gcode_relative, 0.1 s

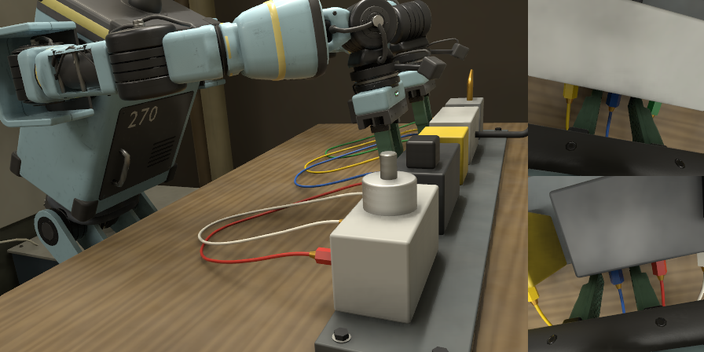R 688 -175 58, 18 0 -98, 0 -100 0, 32. L 688 93 58, 17 0 -99, -1 -100 0, 32. Base. Camera 852 -885 263, -46 85 -27, 89 45 -9

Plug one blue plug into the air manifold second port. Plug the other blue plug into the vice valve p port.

T1 G91 G1 X-1.4 Y0.0 Z5.9
T2 G91 G1 X-0.8 Y0.5 Z5.0
